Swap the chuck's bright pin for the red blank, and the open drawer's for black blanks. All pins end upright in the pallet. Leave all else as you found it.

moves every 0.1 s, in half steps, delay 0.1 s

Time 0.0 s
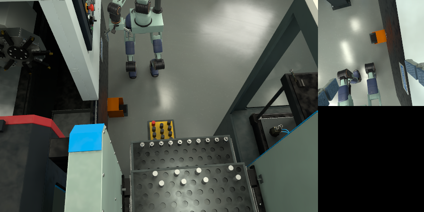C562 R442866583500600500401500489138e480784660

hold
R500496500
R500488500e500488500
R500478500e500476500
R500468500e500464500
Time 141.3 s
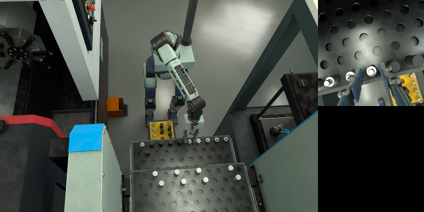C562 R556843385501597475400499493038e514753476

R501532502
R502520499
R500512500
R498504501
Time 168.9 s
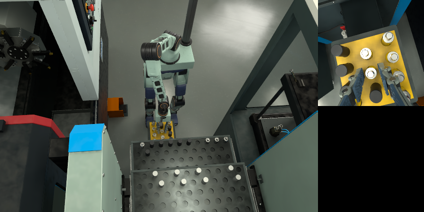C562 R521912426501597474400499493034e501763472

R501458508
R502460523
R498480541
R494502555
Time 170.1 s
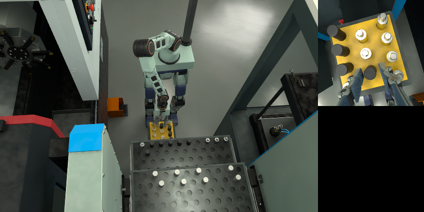C562 R520912437501597474400499493038e491764477

hold
R500500500500500500495
hold
R502500499
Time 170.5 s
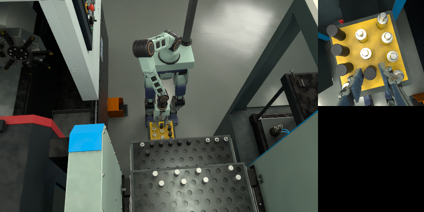C562 R520912437501597474400499493037e491765476

Re506498498
hold
hold
R501500502500500500481
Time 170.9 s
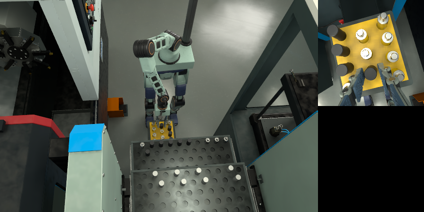C562 R520912437501597474400499493033e492765476

hold
R500500500
hold
hold
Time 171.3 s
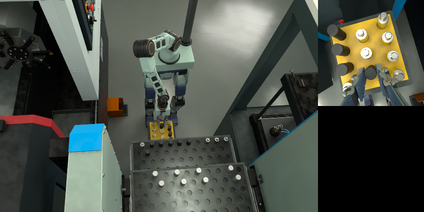C562 R520912437501597474400499493024e492765476

hold
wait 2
R500496500
R500492500
R500488500
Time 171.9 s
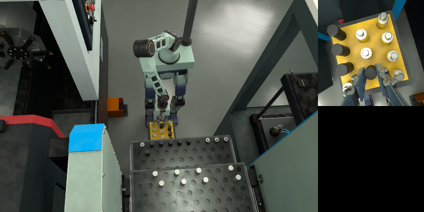C562 R520912437501597474400499493024e492764476

R500486500
R500484500
R500480500
R500476500
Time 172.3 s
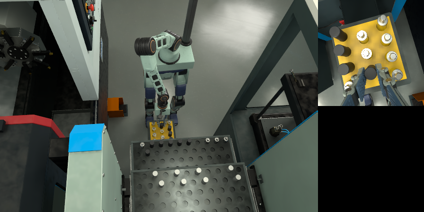C562 R520909437501597474400499493024e494761478

R500470500
R500458500
R500448500
R504448499
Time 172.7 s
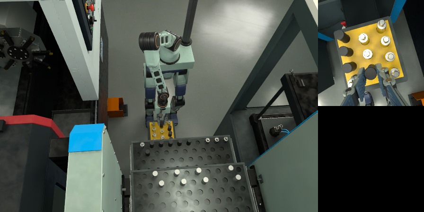C562 R520903437501597474400499493024e500754481

R508454493e563460522
R509460490
R509460490
R520444484
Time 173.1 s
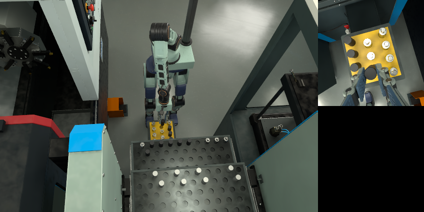C562 R522892436501597474400499493024e510745487

R540424475
R549416470
R550416468
R550416468
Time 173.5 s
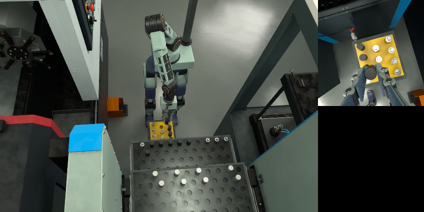C562 R529877431501597475400499493024e506741497

R554414466
R554416466e512490517
R556414466
R554418466
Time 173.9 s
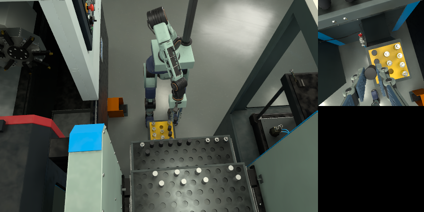C562 R540859424501597475400499493024e508737503

R555418464
R553424458
R549430451e507510472
R546444439
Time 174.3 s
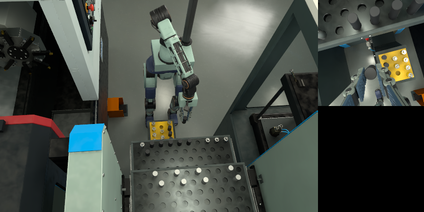C562 R552841417501597475400499493024e512736502

R545458429
R544472421
R540484416
R535498418
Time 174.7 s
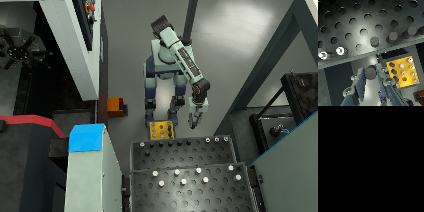C562 R562831402501597475400499493024e515743489

R530512428e520550436
R519530453
R509544478
R502546493
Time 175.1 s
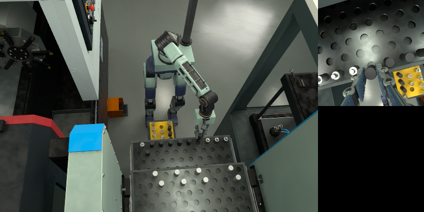C562 R569834387501597476400499493024e520753475

R498540501
R499528503
R498516501
R498504501
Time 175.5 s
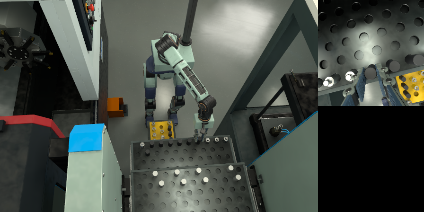C562 R569843386501597474400499493024e519755473

hold
hold
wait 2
R500500500
R501504502
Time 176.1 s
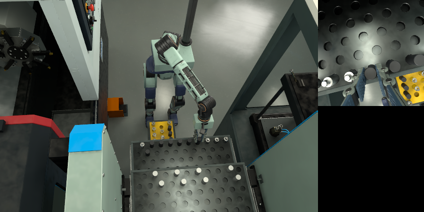C562 R569844386501597474400499493024e519755473

R501506502
R501504502
R500504500
R500504500
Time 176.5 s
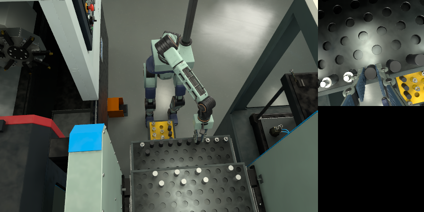C562 R569845386501597474400499493024e519756473

R500504500
R501506502
R500510500
R500510500
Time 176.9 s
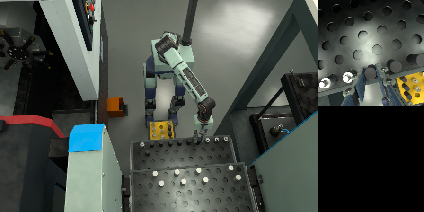C562 R569847386501597474400499493024e519756472

R501506502
R499504503
R498502501
R498502501
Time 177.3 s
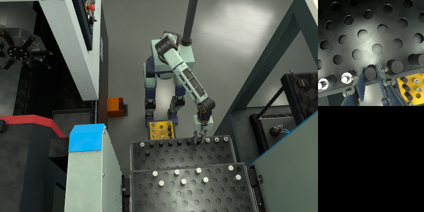C562 R569849386501597474400499493024e520756472

R500502500
hold
R500504500
hold
R500498500
hold
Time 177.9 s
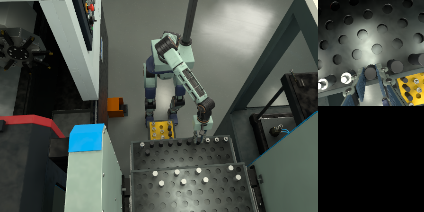C562 R569849386501597474400499493024e519756472

hold
hold
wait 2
R500500500500500500515
R500500500500500500510
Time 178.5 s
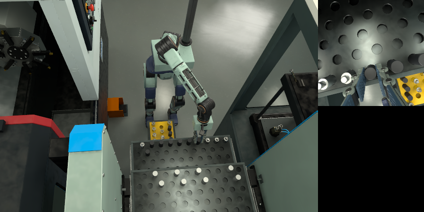C562 R569849386501597474400499493024e520756472

hold
hold
R500496500
R500484500
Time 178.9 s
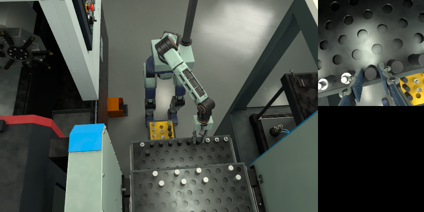C562 R569849386501597474400499493034e520756472

R500472500500500500504
R500462500
R513460500
R532466501
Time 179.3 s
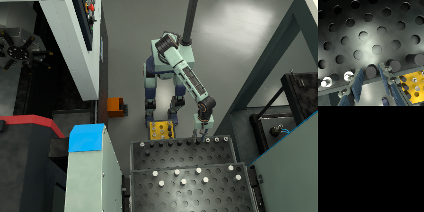C562 R569843386501597474400499493038e520755473

R552482503
R560502502
R551522501
R528538501
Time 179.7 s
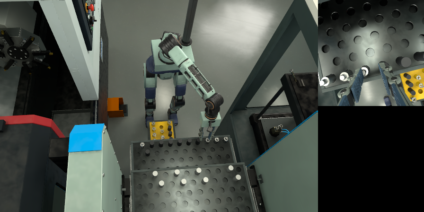C562 R579839387501597475400499493038e526755472

R506542500e498514488
R500538500
R499528498
R502518499
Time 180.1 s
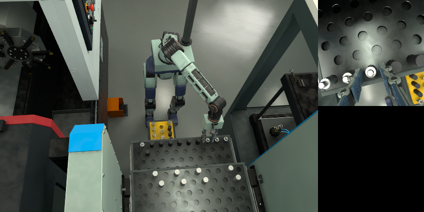C562 R582847387501597475400499493038e527758469

R501508502
R498504501
hold
hold
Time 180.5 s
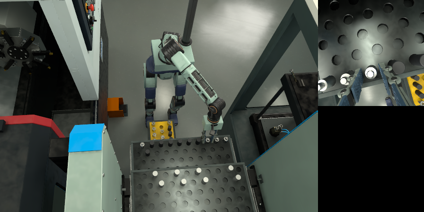C562 R583850387501597474400499493038e528759469

hold
R500498500500500500476
hold
hold
hold
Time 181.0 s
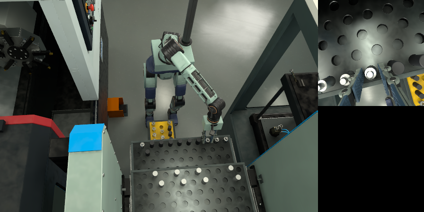C562 R582850387501597474400499493030e528759469

hold
hold
hold
hold
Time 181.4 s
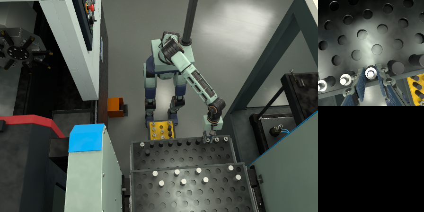C562 R582850387501597474400499493024e528759469

R500498500
R500494500
R500488500
R500486500
R501486502
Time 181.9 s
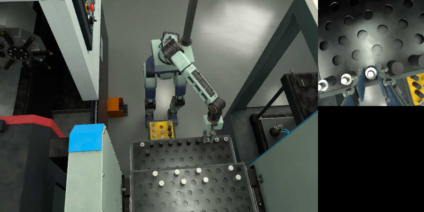C562 R582848387501597474400499493024e528758469

R500484500
R500478500
R500470500
R501460502
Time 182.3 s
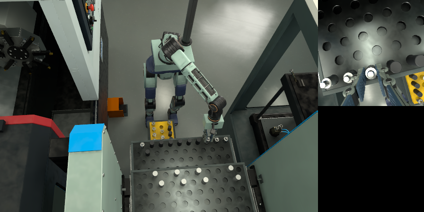C562 R582845387501597475400499493024e528758470

R499454504
R490458519
R479468537e476468534
R464482559
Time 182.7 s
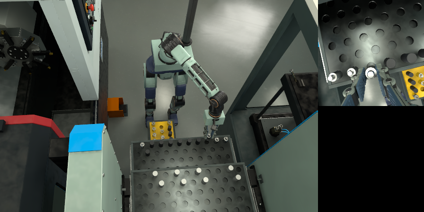C562 R581836390501597474400499493024e527754473

R453496578
R451510583
R451518577
R449528567e475472555
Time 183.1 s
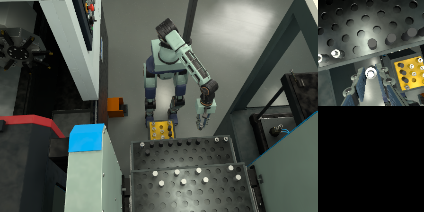C562 R571836406501596473400499493024e520743488

R445540560
R441550548
R442558540
R440564536
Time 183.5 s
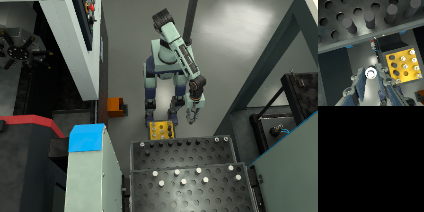C562 R559846417501597474400499493024e515738498

R440568534
R439566532
R437566533
R437566533e477508495
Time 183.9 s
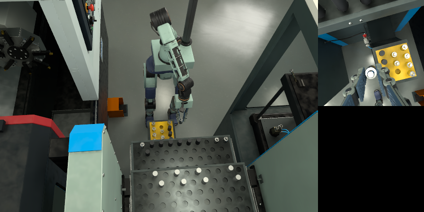C562 R546861424501597474400499493024e512737501

R439566532
R437566533
R439566532
R441568531
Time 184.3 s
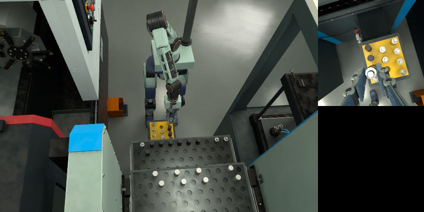C562 R532876431502597474400500493024e507740499

R446566527
R466552518
R482538509e520512467
R491530503e525512470
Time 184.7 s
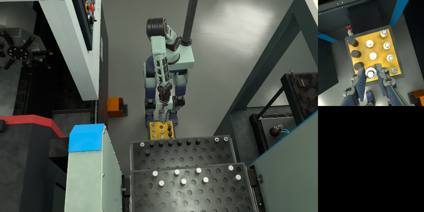C562 R522889436502597474400500492024e508743492

R492530501e534512469
R493532505e529514469
R496538508e479526471
R498542507
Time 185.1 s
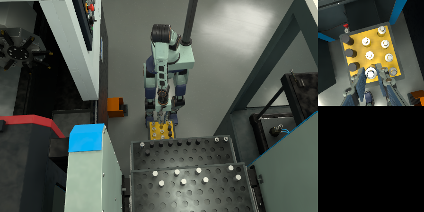C562 R521896437501597475400499492024e513746485

R498540501
R499538498
R501530497
R500520500
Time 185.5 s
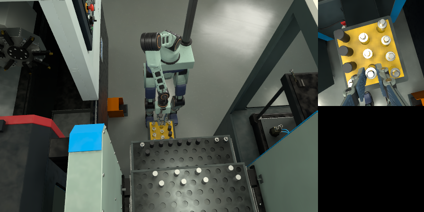C562 R520905437501597475400499493024e500755480

R498510501
hold
hold
hold
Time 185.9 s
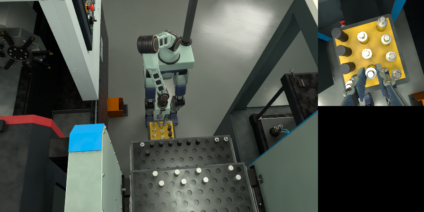C562 R520907437501597474400499493024e497759478

R502500499
R502504499
R500506500
R500504500
R500504500
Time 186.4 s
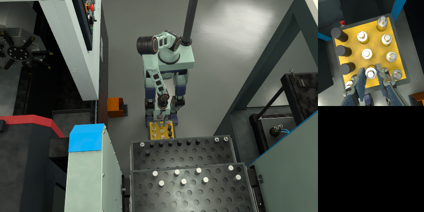C562 R520908437501597474400499493024e496760478

R500504500
R500504500
R500506500
R500508500
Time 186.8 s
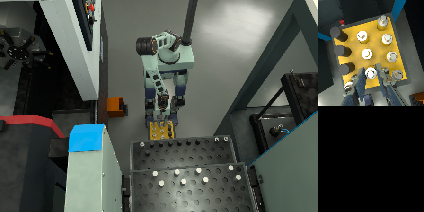C562 R520910437501597475400499493024e495761477

R500508500
R500508500
R500510500
R500510500
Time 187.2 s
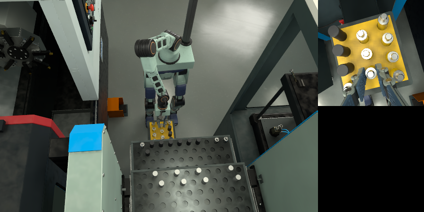C562 R520912437501597475400499493024e493763476

R500506500
R500502500
R500502500
R500504500
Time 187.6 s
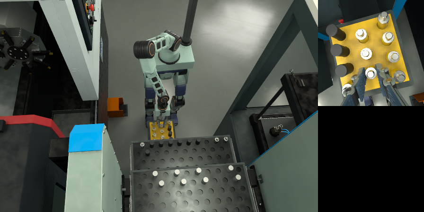C562 R520913437501597474400499493024e492765475

R500500500
hold
hold
hold
hold
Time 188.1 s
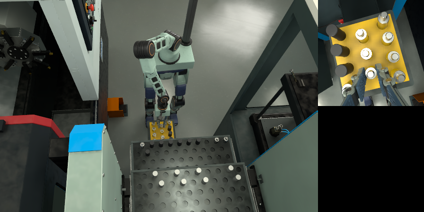C562 R520913437501597474400499493024e492765475

hold
R500500500500500500515
R500500500500500500510
hold
hold
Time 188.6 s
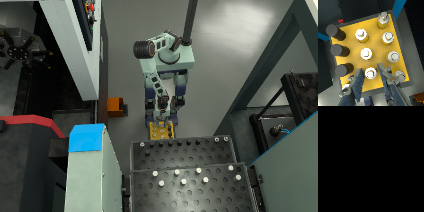C562 R520913437501597474400499493034e492765475

hold
R500492500
R500480500500500500504
R500466500
R502458499
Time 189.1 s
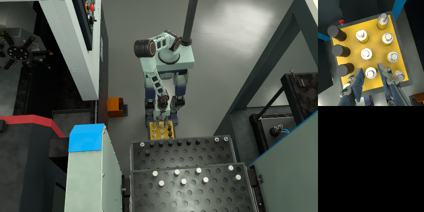C562 R520911437501597474400499493035e493763476

R516458497
R535466490
R552482484
R563498480
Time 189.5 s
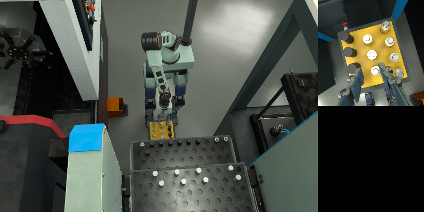C562 R524902436501597474400499493038e503754480

R550520487
R528538494
R509542497
R501536497
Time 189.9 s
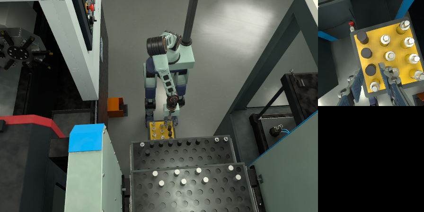C562 R534906433501597475400499493038e507758473

R498526501e480528486
R500516500
R499506498
hold
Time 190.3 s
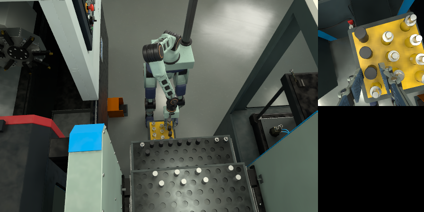C562 R534912433501597475400499493038e503765470

hold
R500500500499500498476
hold
R498500501500500500500
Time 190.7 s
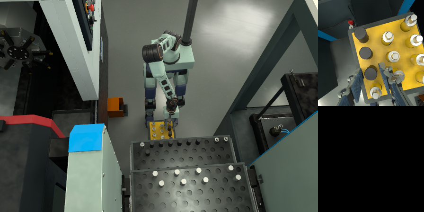C562 R534912433501597474400500493037e502765470

R500500500
hold
hold
hold
